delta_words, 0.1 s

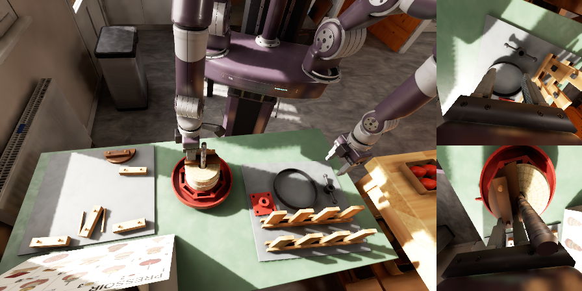R -41 594 411, 0 100 1, 12 2 -99, 19. L 469 598 396, 0 100 0, 27 0 -96, 56. Base. Camera 760, 7 80 60, 100 -9 0

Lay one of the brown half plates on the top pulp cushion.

R down 3 open 14 B500500500
